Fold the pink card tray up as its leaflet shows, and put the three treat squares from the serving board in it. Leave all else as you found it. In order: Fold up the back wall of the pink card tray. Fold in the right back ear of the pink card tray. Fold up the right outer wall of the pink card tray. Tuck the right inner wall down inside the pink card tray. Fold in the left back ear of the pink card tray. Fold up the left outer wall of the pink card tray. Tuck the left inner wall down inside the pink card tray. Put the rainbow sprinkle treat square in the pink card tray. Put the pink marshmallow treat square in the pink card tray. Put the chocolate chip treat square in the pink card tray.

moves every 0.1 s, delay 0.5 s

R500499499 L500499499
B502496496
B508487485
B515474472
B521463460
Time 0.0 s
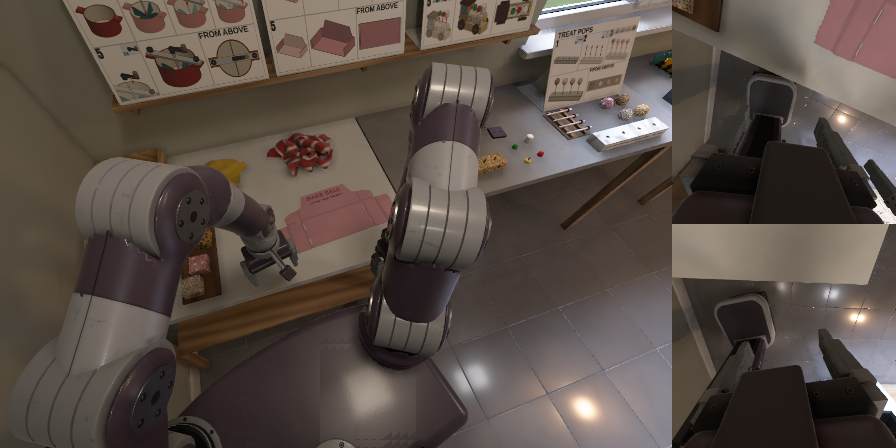C558 R533686339500600500586500550094e532559335 L458675328500600500586500550094e450557293

R503502504 L503501504 B526455451
B528451447
B527451448
B525455451
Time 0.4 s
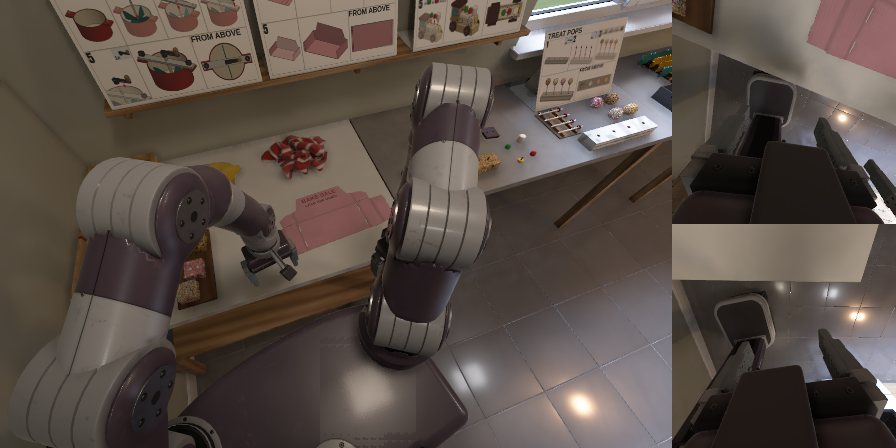C557 R534686340500600500586500550094e532559336 L458674329500600500586500550094e451558294

B521462459
B515473471
B508486485
hold
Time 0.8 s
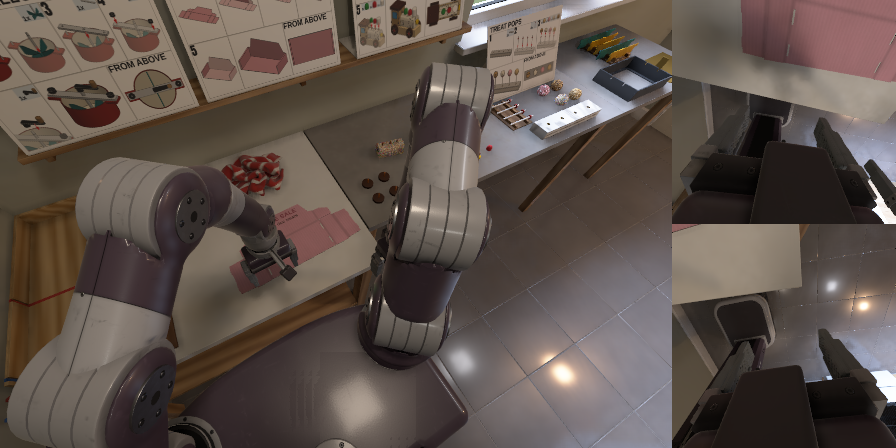C558 R533687338500600499586500550094e529559332 L458675328500600499586500550094e448557288

hold
hold
hold
hold
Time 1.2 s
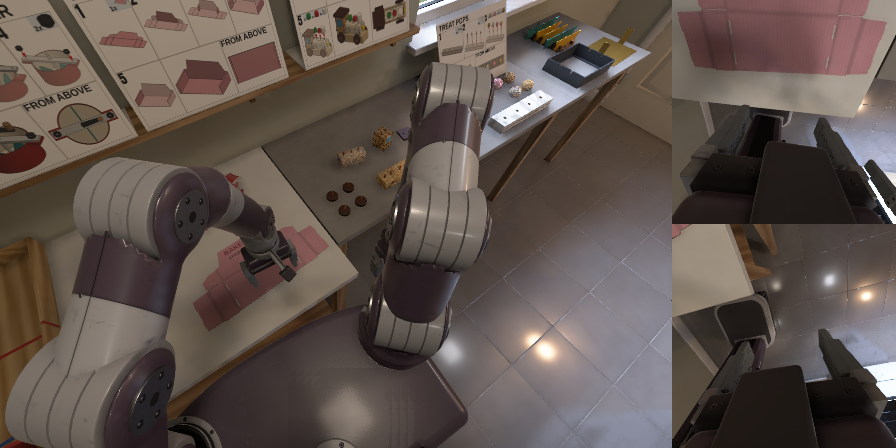C558 R532687337500600499586501550094e529559332 L457675327500600499586501550094e448557290

hold
hold
hold
hold
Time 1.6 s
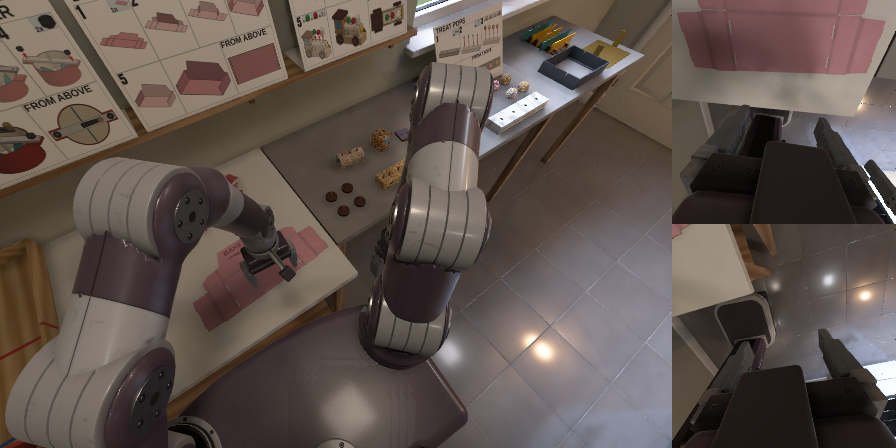C557 R533686339500600500586500550094e532559336 L458674328500600500586500550094e451557294

R498500499 L499500500500501500460
R491502500500499500500 L492502505500505501460
R481505501 L483505511501509502460
R470508502500498500500 L476509516501514502460
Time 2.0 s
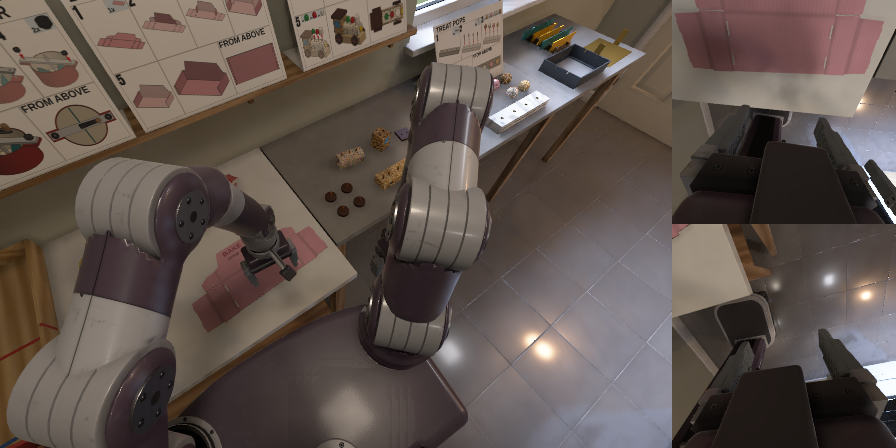C558 R533686339500600500586500550094e532559335 L457675328500600500586500550094e450557293

R463510501500497500500 L472512519501517503463
R461511501 L470512521501518504500
R462512502501498501500 L470512520502519504500
R464512502501497501500 L470512520502519504500
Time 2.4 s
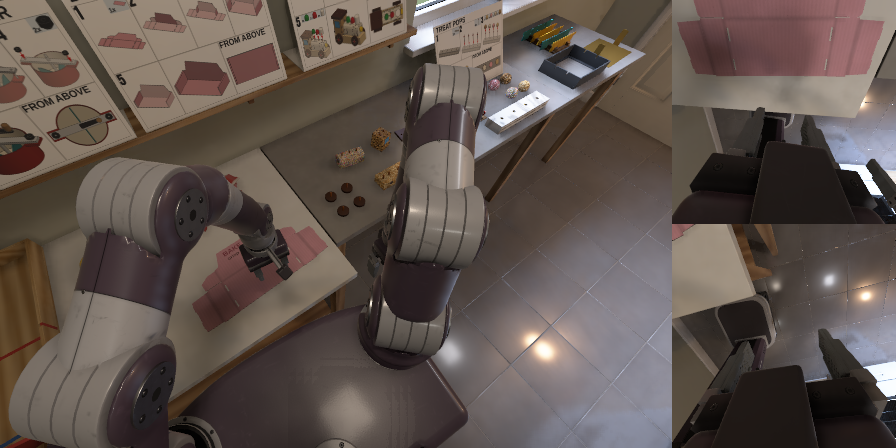C558 R530687339500600500586500551094e530560336 L455675330499600500589501546040e449558294

R464512502500497501500 L470511520502518504500
R463511502500497501500 L470511520502518504500
R462511502501497501500 L469511521502519504500
R462511502501497501500 L469510522502519504500
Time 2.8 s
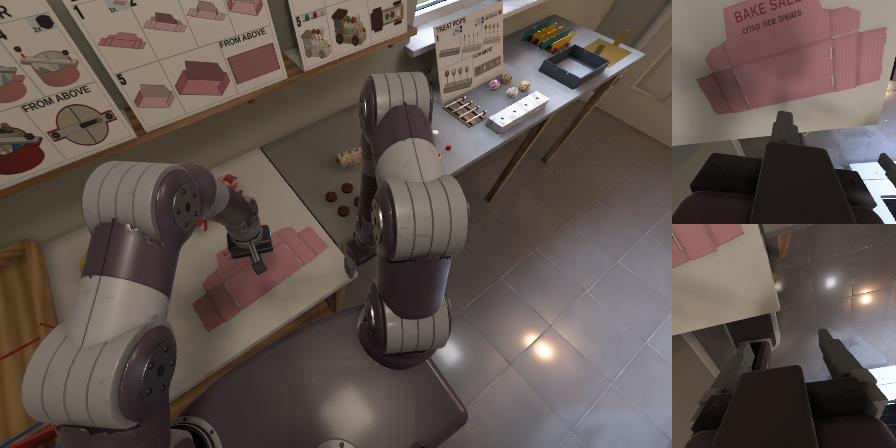C558 R514692340501600499584500554094e516564339 L443681339495600501598505521000e444564299

R461511502500497501500 L470510522502518504500
R461510502500498501500 L470512521502518504500
R462509502501498500500 L471514521502519504500
R464511501501497500500 L473518519502519504500
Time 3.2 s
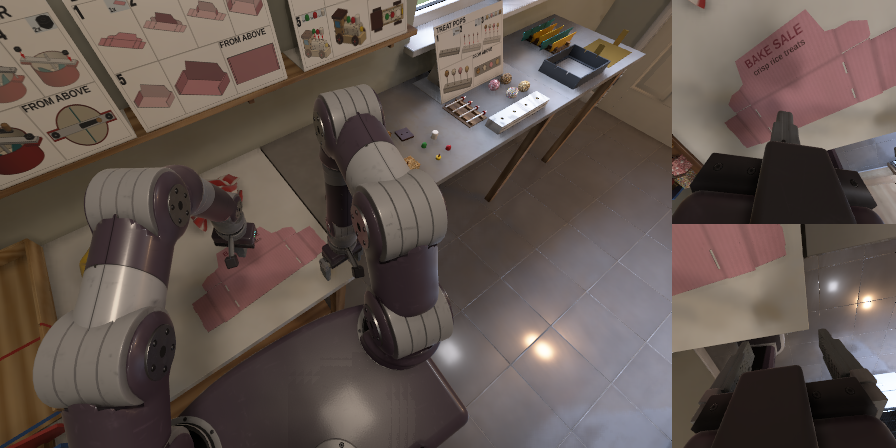C558 R498698342501600500582500557094e500570340 L430687348491599505599509493000e438572304

R464512501500497500500 L476523518502518504500
R463512502 L482528515502518504500
R465511503501499501500 L487530512502518504500
R471509502 L491525510502512503500
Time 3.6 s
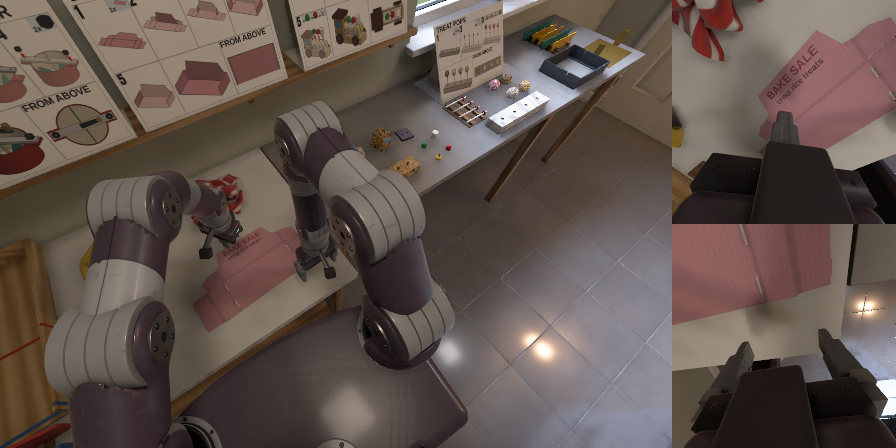C558 R483702343500600500580500560094e486576337 L418691357489599510594514469000e431580308

R478506501 L494518507
R489502500 L497509503
hold
R500499499
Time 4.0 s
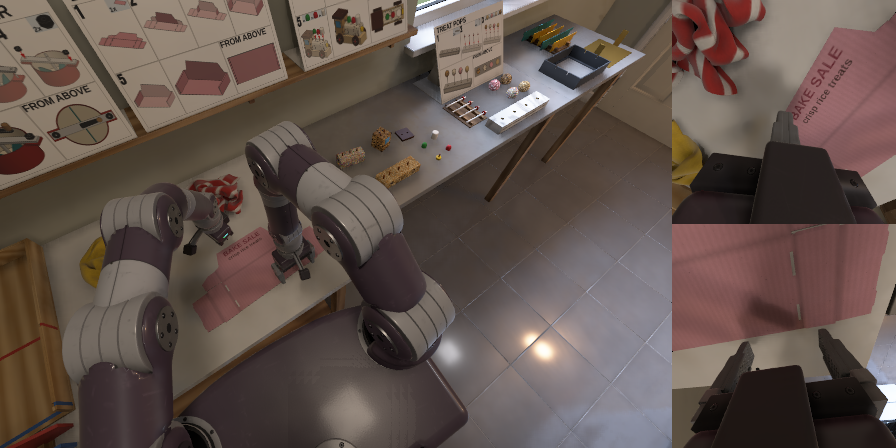C558 R465709344501600500578500563094e476582334 L408704366487598515579520442000e425594311

hold
hold
hold
hold
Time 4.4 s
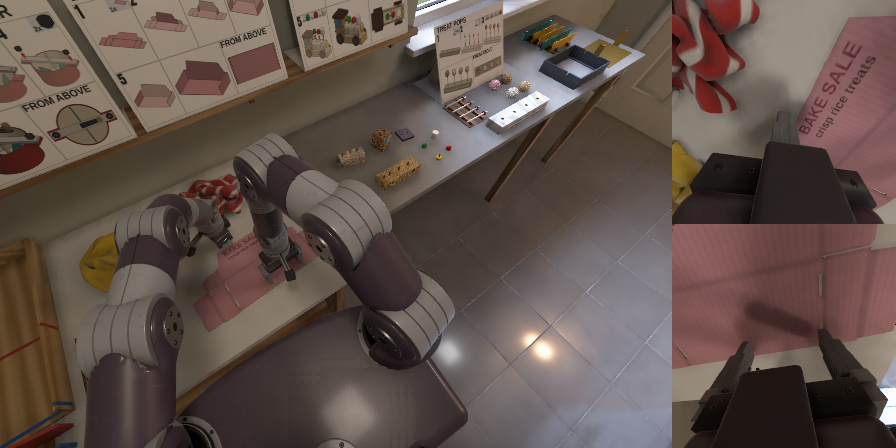C558 R457711345500600500578500563094e471586332 L405710369486598517574522436000e424604312

R500498499 L501498499
hold
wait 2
R500504500 L500504499
R500507500 L501508499
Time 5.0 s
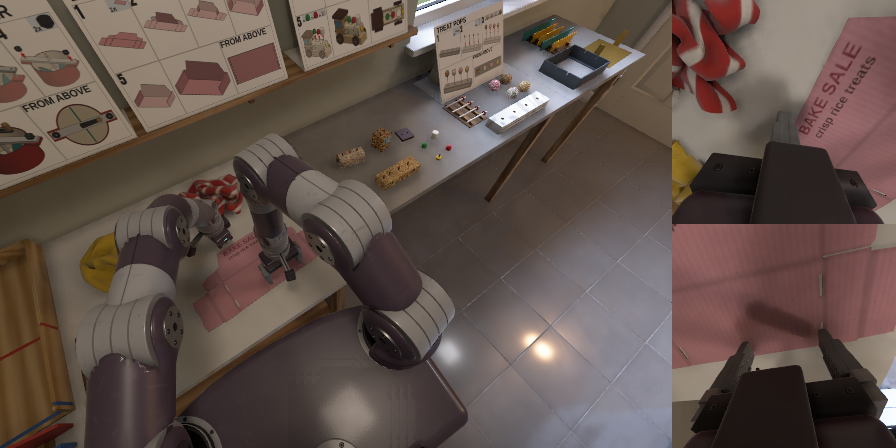C558 R457711345500600500578500563094e470586332 L405710369486597518574522437000e423603312

R499506499 L502507498
R500504498 L502504498
R500503499 L502502497
R500503499 L502501497
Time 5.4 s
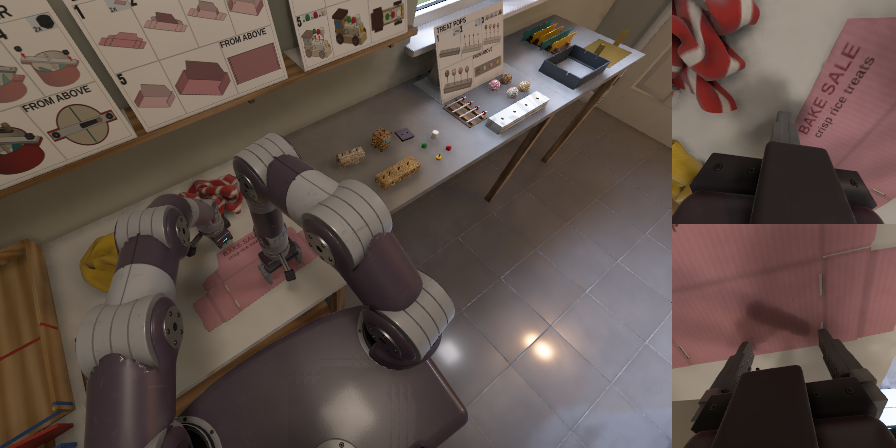C558 R457711345500600500578500563094e470586332 L405710369486597518574522437000e423603312

R500505499 L502501497
R500506499 L502501497
L502500497
L502499497499500500500
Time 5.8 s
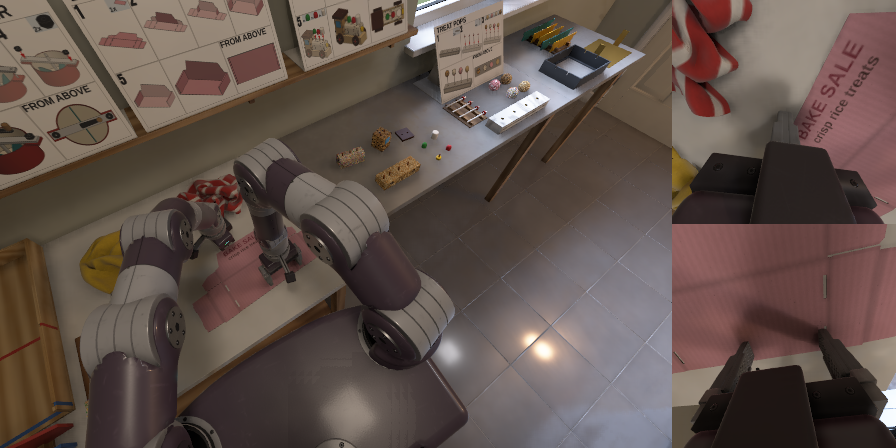C558 R457714345500600500578500563094e470589332 L406714369486597518574522437000e424606312

R500506499500500500500 L502498498
L502495498
R500506499500500500500 L502492498
L503490497
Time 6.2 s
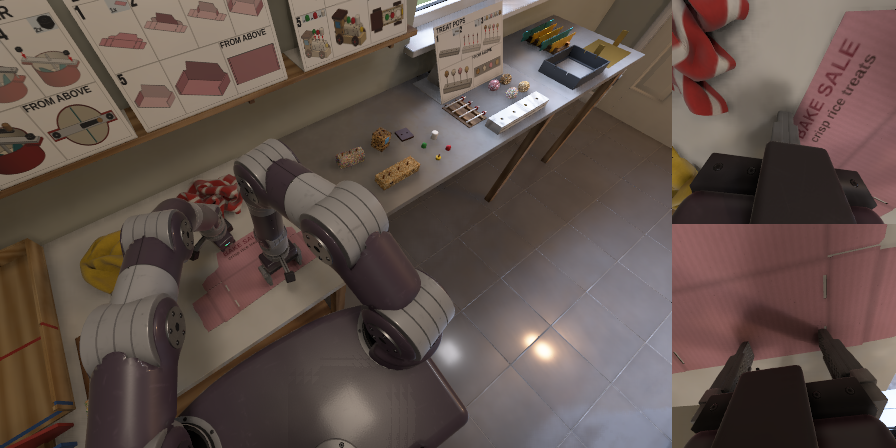C557 R456714346500600500578500563094e469589333 L406714369486597518574523437000e424606313

L504486496499500499500
L505482495498500498500
L506481493496500496500
L507481491494500495500
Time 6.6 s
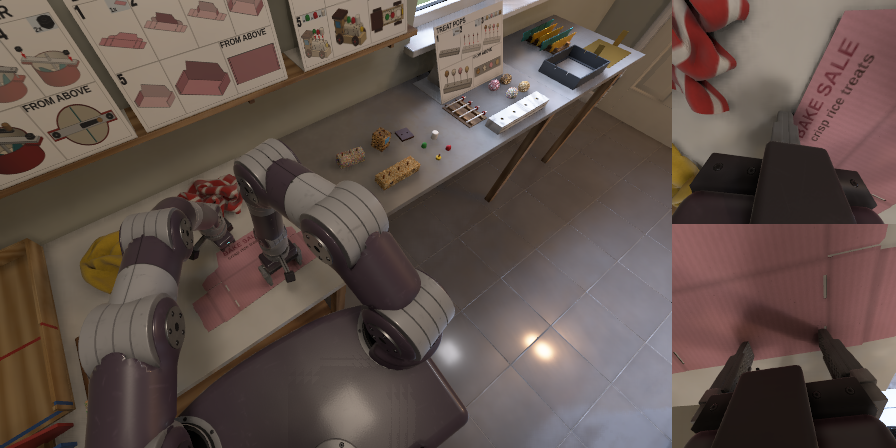C557 R456714345500600500578500563094e469589333 L406712368485597518574523436000e424605313

L509481489494500495500
L510481487494500495500
L512483485493500494500
L513485483492502494500
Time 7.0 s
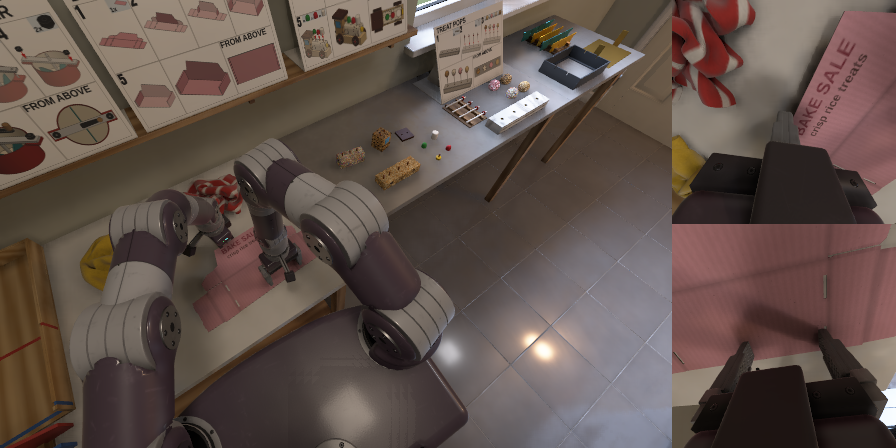C557 R456714346500600500578500563094e470589333 L407706367487598516574521436000e424599312

L515488479491504494500
L516491476491506493500
L516495473492506494500
L515497473494506495500
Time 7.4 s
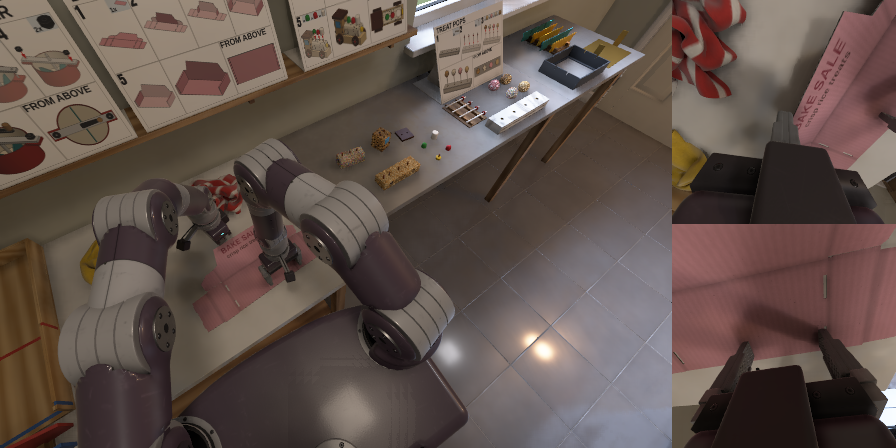C557 R456714346500600500578500563094e469589333 L410697363494599508575510434000e424591311

L515498472495507495500
L514498474496507496540
L509499484498504497540
L503499495499501499540
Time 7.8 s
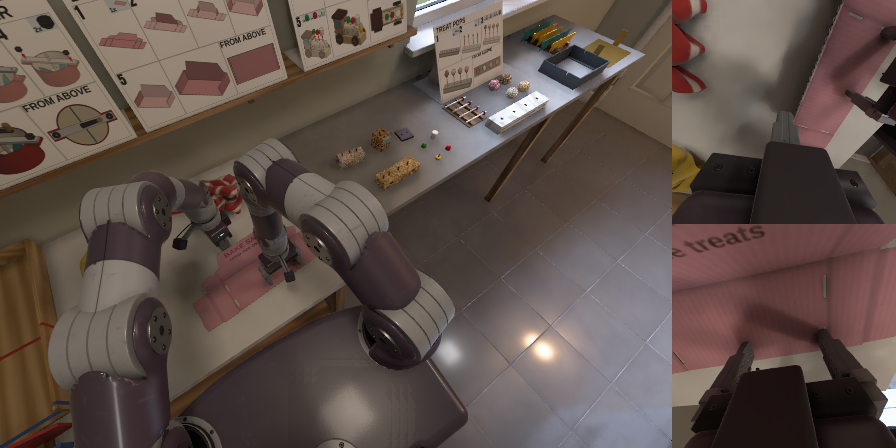C557 R456714346500600500578500563094e469589333 L417692354503600497570495429000e424585310

L500499499499500500517
L500499500
hold
L499501500501500501500
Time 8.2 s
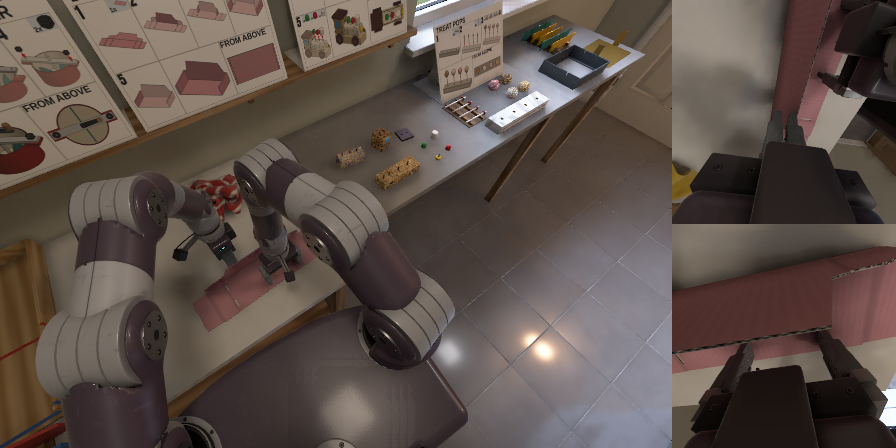C557 R456714346500600500578500563094e469589333 L423692343508599490563487423024e426580308

L495506504506500505500
L491511507510500508500
L493508506508500506500
hold
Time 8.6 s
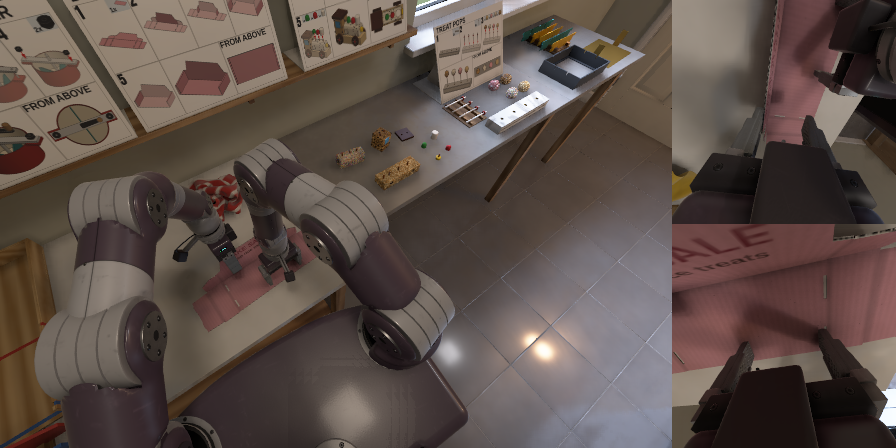C557 R456714346500600500578500563094e469589333 L423691343509599489562486423056e426580308

hold
L500499500500500500460
L500499500500500500460
L500500499500500500464
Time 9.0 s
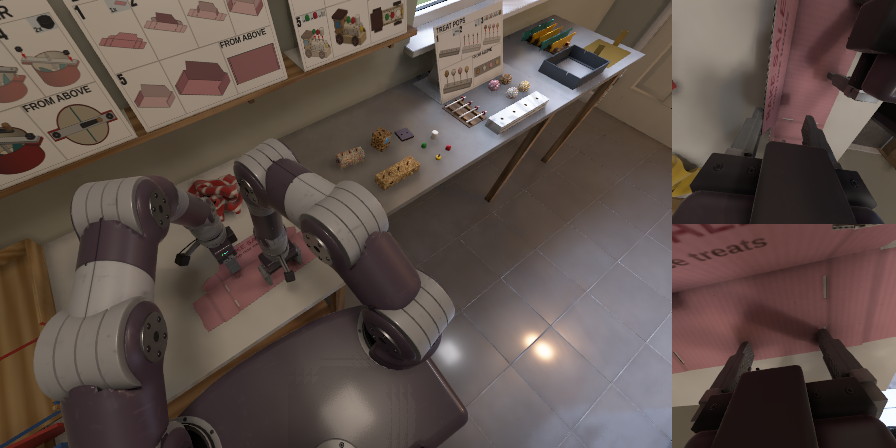C557 R456714346500600500578500563094e469589333 L421695345501600499563498422056e427580307

hold
hold
hold
hold
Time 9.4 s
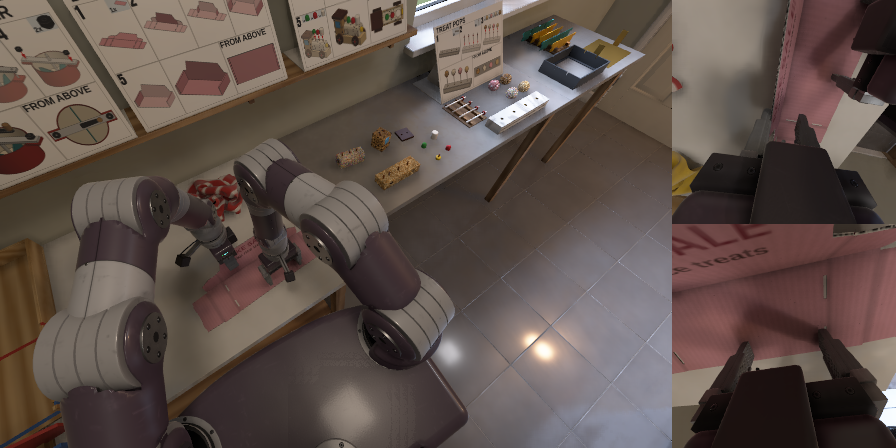C557 R456714346500600500578500563094e469589333 L420695346500600500563500422021e427580307

L500502499
L500503499
L500504499
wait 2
R501500500
R502493504500500500460 L500505499
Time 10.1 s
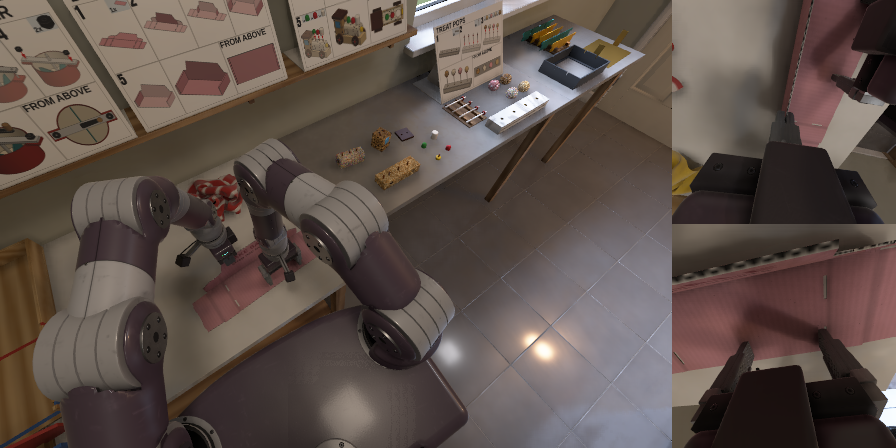C557 R456714346500600500578500563094e469589333 L420695346500600500563500422001e427580307

R508483519500503500460
R514476532500507500460
R517475539500508500460
R515476543500507499460
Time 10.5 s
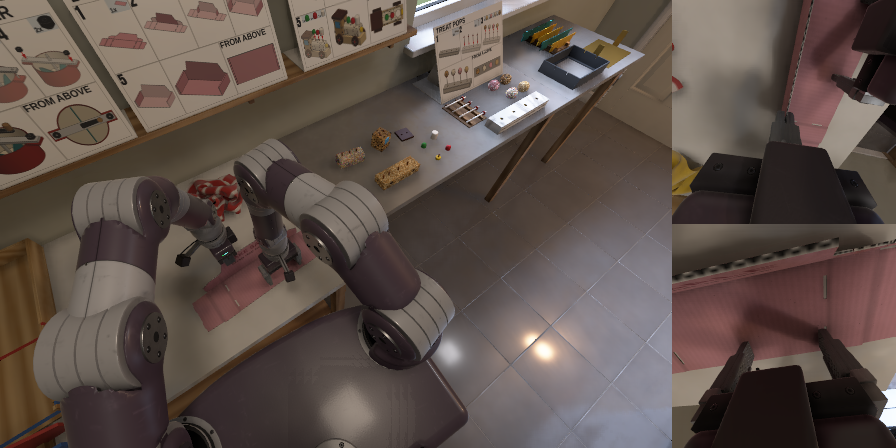C557 R456714346500600500578500563094e469589333 L420695346500600500563500422001e427580308

R506482545500507499460
R495489546500507500460
R487499541500505500500
R483508531
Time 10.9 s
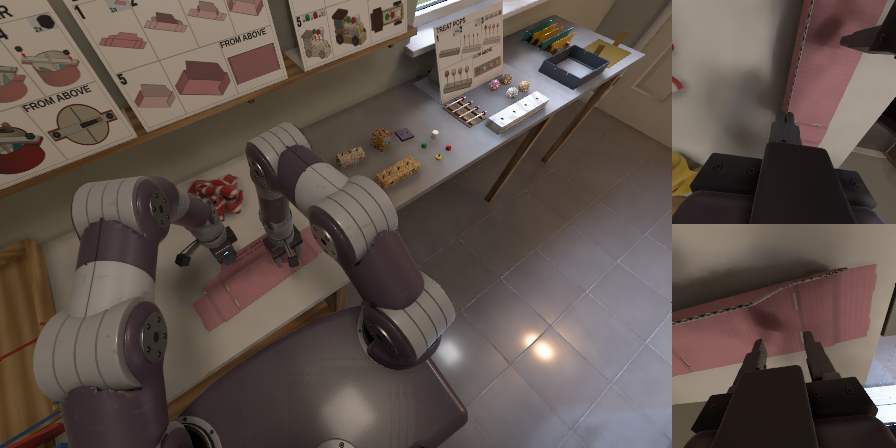C557 R460706356500600500582500558054e475584336 L420695346500600500563500422001e427580307

R486517516
R493523502
R506517490
R516507481
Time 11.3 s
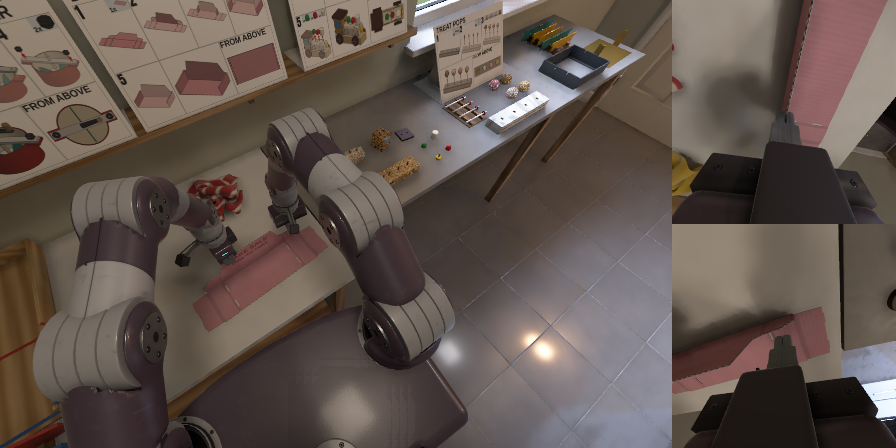C557 R461700375500600499587501549000e482583343 L420695345500600500563500422001e427580307

R516502473501500500500
R510500468
R499499467
R488499469
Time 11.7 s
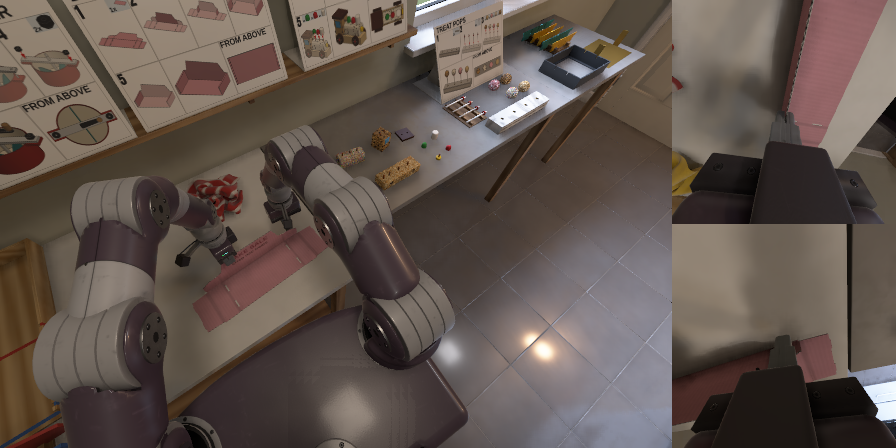C558 R457708381500600499587500548000e480594346 L420695345500600500563500422001e427580307

R478499478
R473498487
R476498496
R483499503
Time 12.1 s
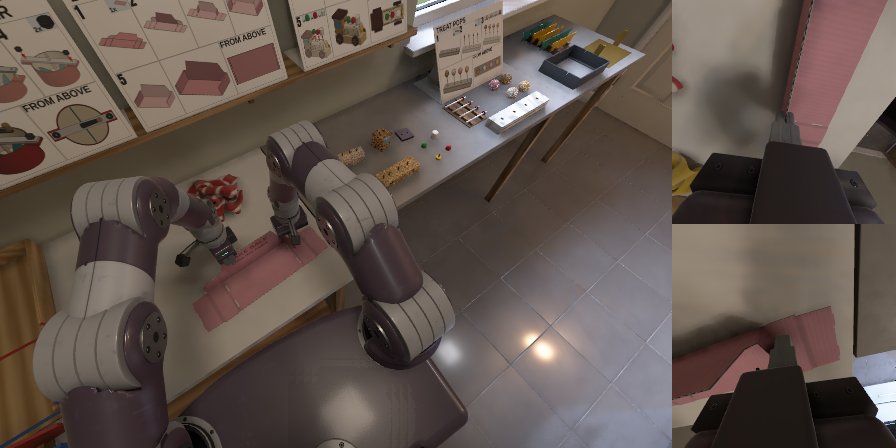C557 R462709369500600500588500548000e480589344 L420695345500600500563500422001e427580307

R492500503
R499500500
R509500493
R519500487
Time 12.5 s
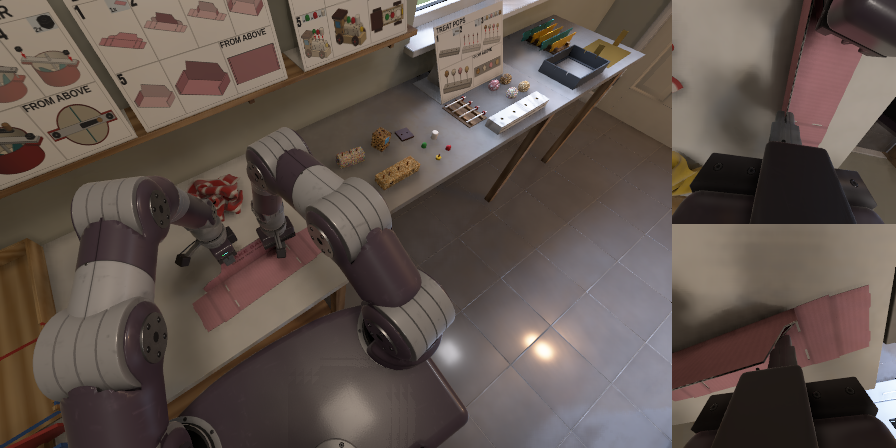C557 R453708361500600500588499548000e473588338 L420695346500600500563500422001e427580307

R529500488
R537500493
R539501506 L499505500498500499500
R539502520 L498505501496500497500
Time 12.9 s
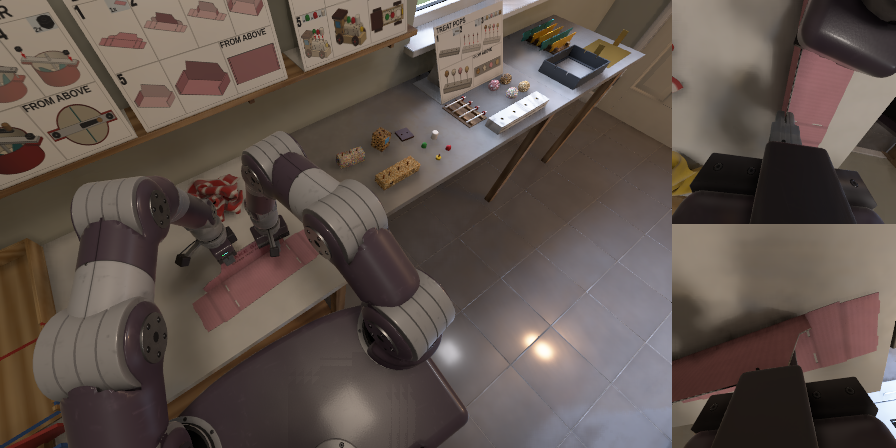C557 R450708361500600500587500548000e472589337 L420695345500600500563500422001e427580307

R538504529 L498505502495500496500
R537505532 L498505501495500496500
R533505529 L498505501496500497500
R528505525 L498505500497500497500
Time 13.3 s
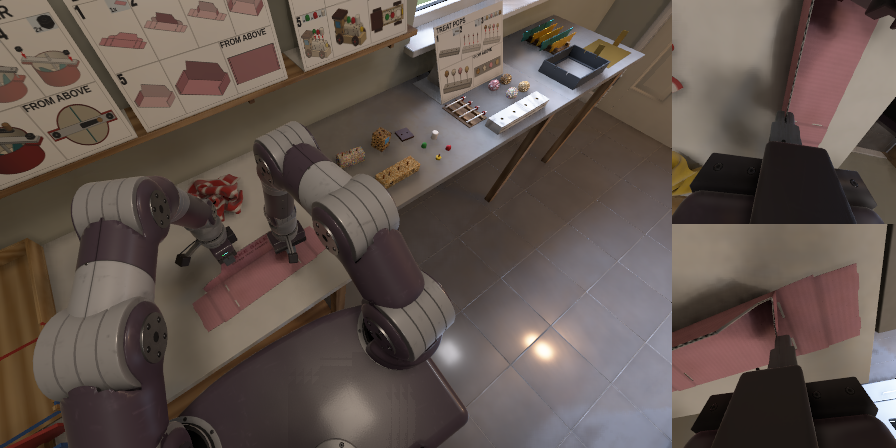C557 R464708358500600500587500548000e477586339 L420695346501600500563499422001e427580307

R520504516 L499505499498500498500
R511502509
R504501503
hold
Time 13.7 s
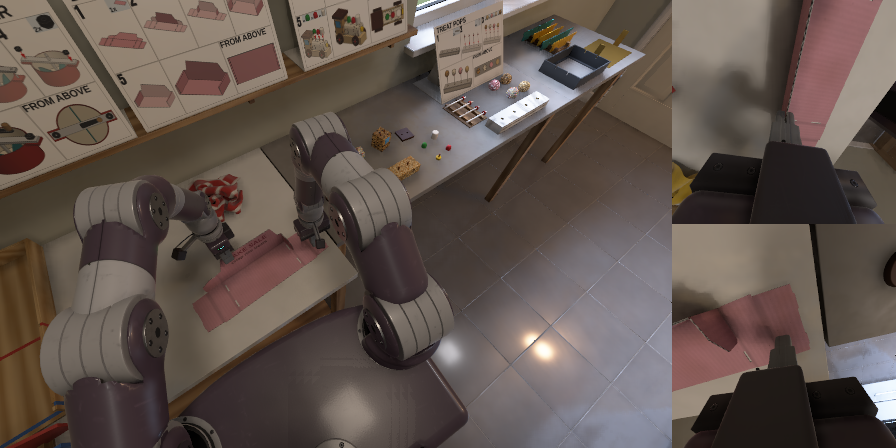C558 R479710368500600499587501549000e489587347 L419695347506600493563490423001e425583308

hold
hold
hold
hold
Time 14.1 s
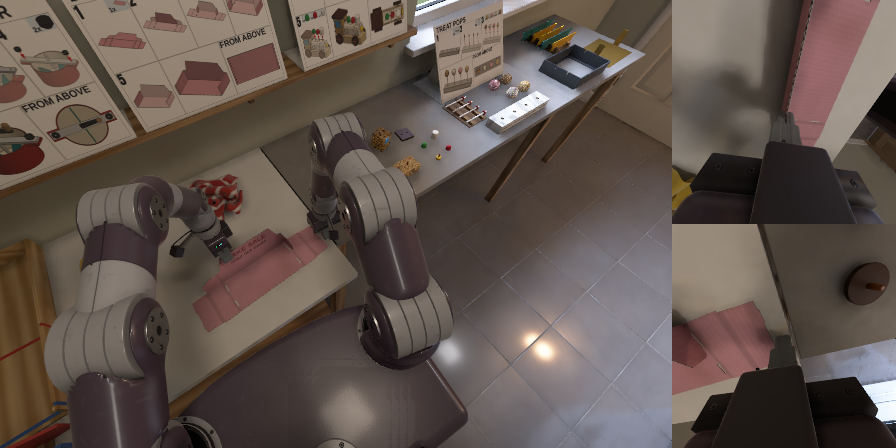C558 R488712376500600499588501548000e496590351 L419695347509599489562486423001e423586309

hold
R499499500
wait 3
R500502498
R500505496
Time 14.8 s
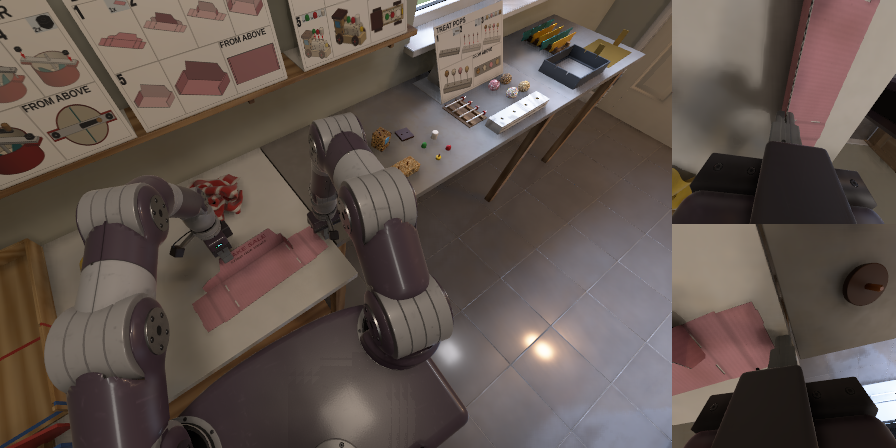C558 R488712376500600500587500548000e496591351 L419695347509599489562486423001e423586309

R499505496500501500500
R498503497
R497501497
R496501497
R497499497
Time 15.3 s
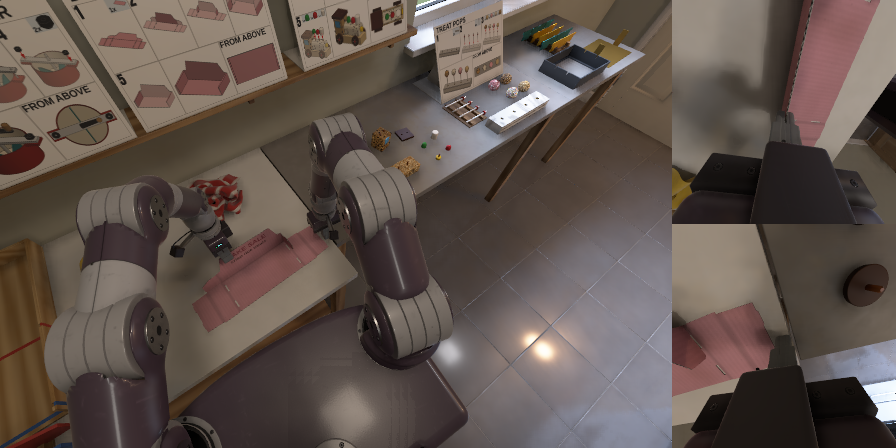C558 R488713376500600500587500548000e496591351 L419695347509599489562486423001e423586309

R497496497
R496493497
R496491497
R495489496
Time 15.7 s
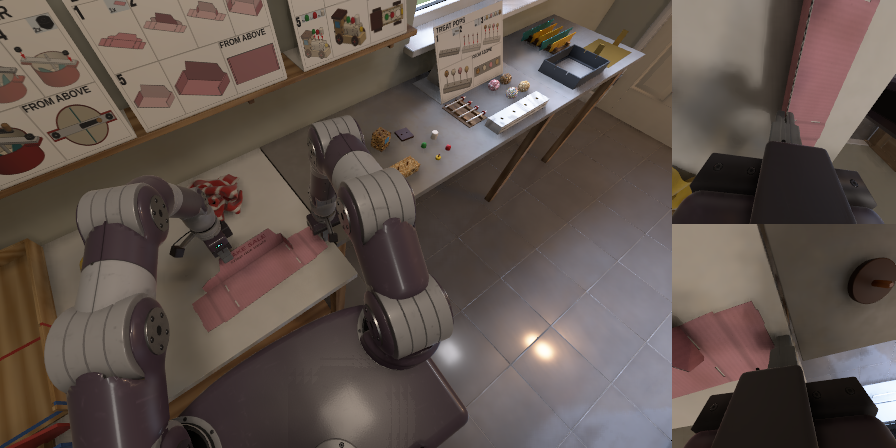C557 R487714375500600500588500548000e495592352 L418695347509599489562486423001e423586309

R493487495
R491487492
R489489490
R487494488
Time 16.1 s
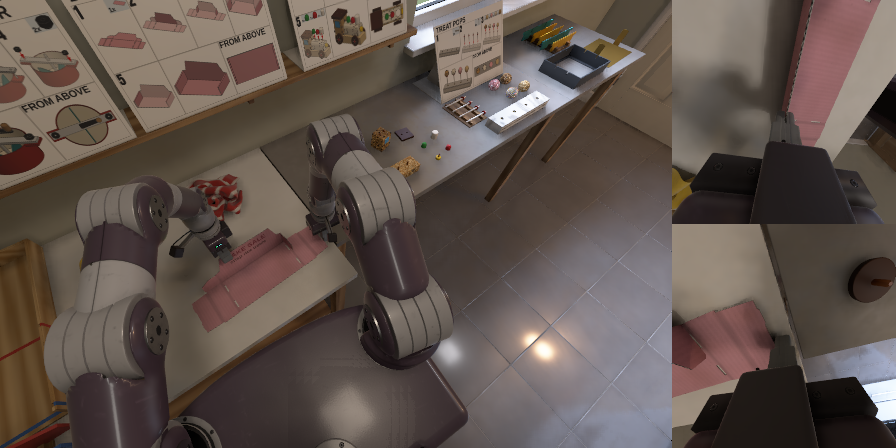C558 R487713375501600500588499548000e495591351 L418695347509599489562486423001e423586309

R486499487
R485501485
R484502484
R487500486
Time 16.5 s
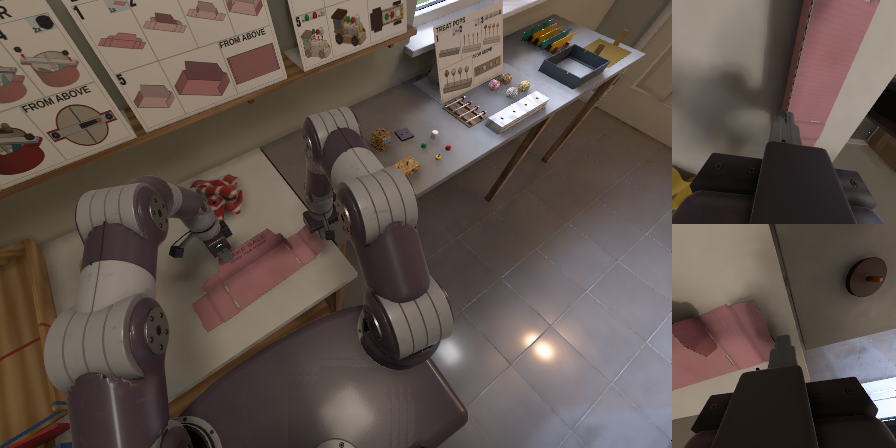C558 R485708374501600500588499548000e494585349 L418695347509599489562486423001e423586309

R492496489500500501514
R494492491500500500509
R493490492500500500516
R491492491
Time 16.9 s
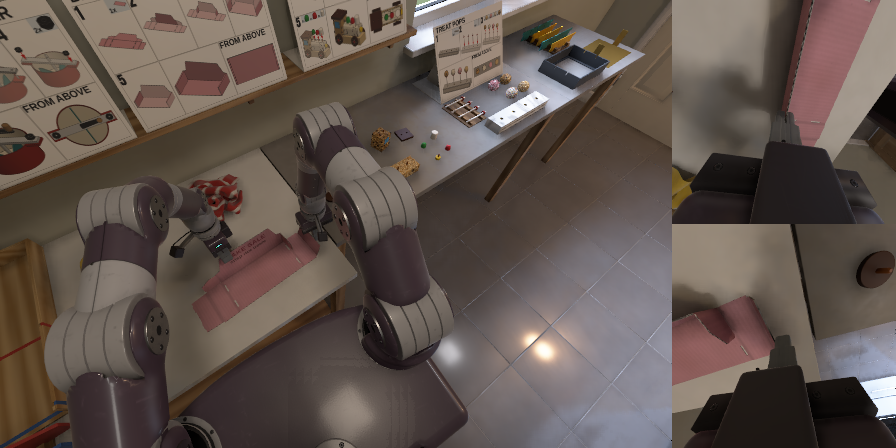C557 R480703370501600500588499548000e490582346 L418695348509599489562486423001e422586310

R489494490500500500517
R487497489
R485500488500500500508
R486504488
